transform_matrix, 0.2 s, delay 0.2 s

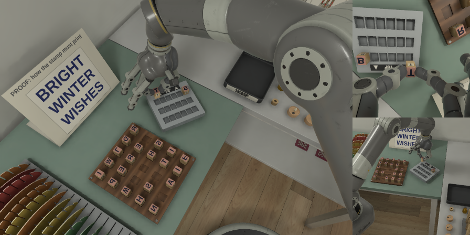R 738 49 84, 0 7 -100, 9 99 7, 12, tips 0 -20 175, 30 95 176, 0 16 177, -30 95 176. Camera 310 263 749, 40 -28 -87, -51 -86 5
matrix: -0.996 0.093 0.005 0.738 0.093 0.993 0.074 0.049 0.002 0.074 -0.997 0.084; gripper: 0.012; thumb: 0.000 -0.020 0.175; index: 0.030 0.095 0.176; middle: 0.000 0.016 0.177; ring: -0.030 0.095 0.176

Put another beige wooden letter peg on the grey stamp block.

matrix: -0.995 0.095 0.009 0.737 0.095 0.993 0.072 0.050 -0.002 0.073 -0.997 0.081; gripper: 0.000; thumb: 0.000 -0.008 0.171; middle: 0.000 -0.001 0.170
